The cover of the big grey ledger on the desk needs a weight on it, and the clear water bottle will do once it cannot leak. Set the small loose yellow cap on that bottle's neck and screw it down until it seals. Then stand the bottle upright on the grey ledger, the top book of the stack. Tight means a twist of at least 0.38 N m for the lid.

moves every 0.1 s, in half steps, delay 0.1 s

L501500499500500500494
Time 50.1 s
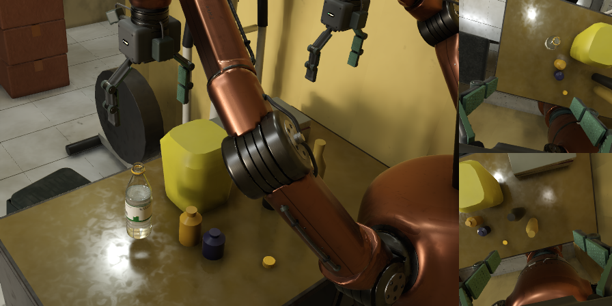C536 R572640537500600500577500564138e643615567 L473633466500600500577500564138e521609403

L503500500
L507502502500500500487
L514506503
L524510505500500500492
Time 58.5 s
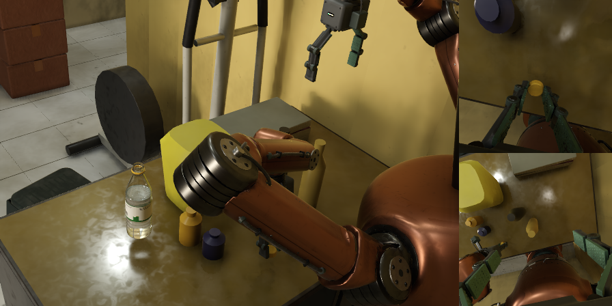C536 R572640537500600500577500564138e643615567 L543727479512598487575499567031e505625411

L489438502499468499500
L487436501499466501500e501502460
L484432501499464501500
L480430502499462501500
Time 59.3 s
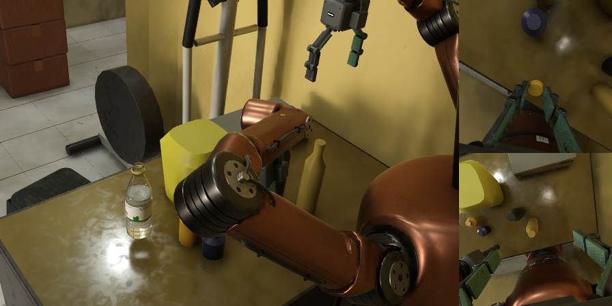C536 R572640537500600500577500564138e643615567 L537706480517598493543499590031e506626399

L463422504499452501500
L459420506499450501500
L456420506499450501500
L452420507499448501500
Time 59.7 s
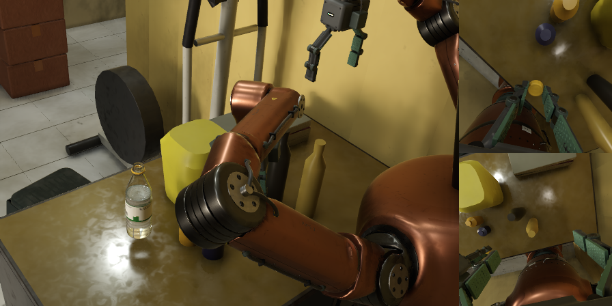C536 R572640537500600500577500564138e643615567 L531695480518598497519500598031e507626394

R497500497501500501496e507490493 L447422508500448500500
R492498494503498503500e509484489 L443424507500448500500
R488498490504498504494e506478483 L440426506500446500500
R481498485505498506500e505478482 L436430508499446501500
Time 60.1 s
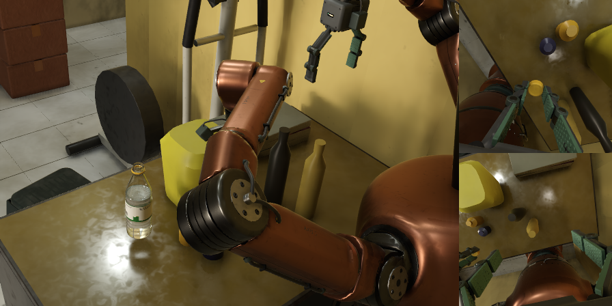C536 R571640536499600501577500564132e643613566 L522682481518598503488500599031e507626391

R477498481507496507500e501478480 L432434512499446501500
R470500479507496510500e495480480 L429440517499446501500e501494507
R464498473509494513497 L426444520500446500500
R459500470511494515500 L424450519500446500500
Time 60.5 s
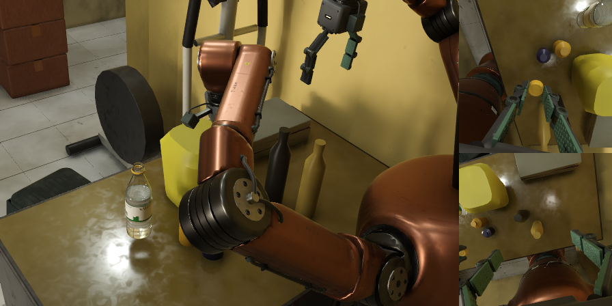C536 R567640533495600504576501565129e643610563 L513674483517598506464500593031e508625392

R454500466512494516500 L423454520500446500500
R449502463514494517500 L422458519499448501500
R446504460514492517496 L420462520500448503500
R441504457515492519500 L421464521500450503500
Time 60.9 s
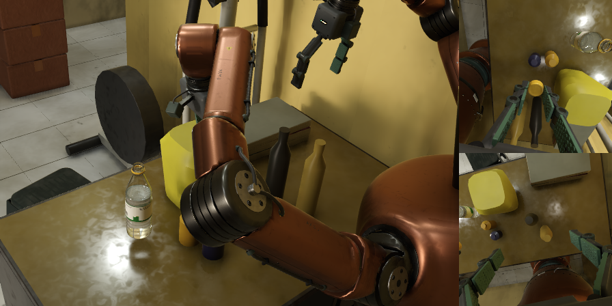C536 R560641528486598511573503568125e639608559 L501667486515598510440501580031e509623395

R436506453516492520497 L421468521500450503500
R431508450518492522500e472484464 L423472520501452501500
R428512447519490523500e470484462 L424476519501452501500
R424514445518490525500e469484461 L426482517501454501500
